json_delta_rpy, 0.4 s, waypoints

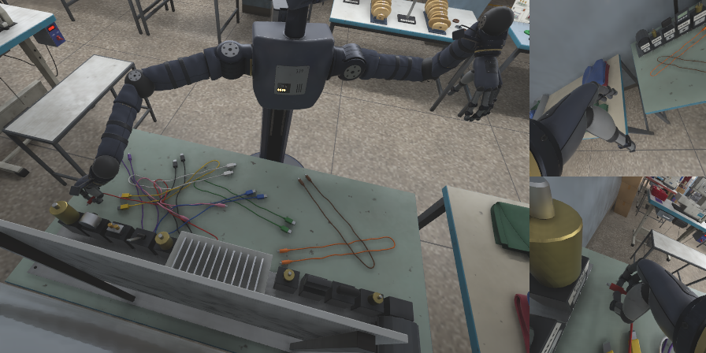R 474 -731 27, 23 -11 -97, -42 -91 0, 2, tips 18 34 106, 18 57 108, 7 45 63, -10 43 56, -22 42 51. L 354 497 376, 0 0 -100, -100 0 0, 96, tips 15 12 123, 21 -106 124, 4 -106 125, -13 -107 122, -28 -104 102. Base. Camera 954 -179 862, -57 8 -82, 6 100 5

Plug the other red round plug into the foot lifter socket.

{"right": {"position": {"x": 6.4, "y": 2.9, "z": 0.1}, "rotation": {"roll": -0.5, "pitch": -1.2, "yaw": 2.2}, "grip": 0.00, "thumb": {"thumb_x": -0.1, "thumb_y": 8.9, "thumb_z": -4.1}, "index": {"index_x": 1.1, "index_y": -7.2, "index_z": -3.5}, "middle": {"middle_x": 0.0, "middle_y": 0.0, "middle_z": -0.6}, "ring": {"ring_x": -0.1, "ring_y": 0.1, "ring_z": 0.0}, "little": {"little_x": -0.1, "little_y": 0.5, "little_z": -0.4}}, "left": {"position": {"x": 0.1, "y": 0.0, "z": 0.0}}}
